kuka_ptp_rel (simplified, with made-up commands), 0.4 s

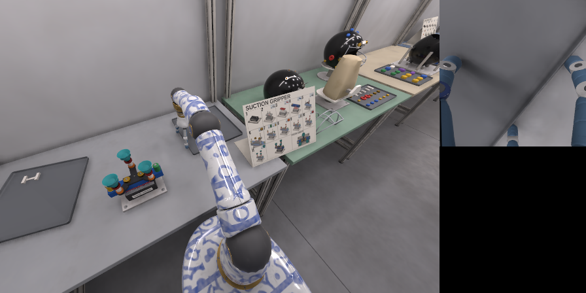R joints 9 60 6 47 -8 73 -94, 685 -76 21, 0 -3 -100, -1 100 -3, 142, tips 0 -82 147, 71 41 146, -70 41 146. Torso joints 513. Base. Head -30 47. Camera 9 111 657, 59 -34 -73, -50 -87 0

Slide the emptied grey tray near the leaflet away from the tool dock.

PTP_REL {A1 1.22, A2 0.52, A3 0.00, A4 -0.95, A5 0.00, A6 0.39, A7 -1.32}
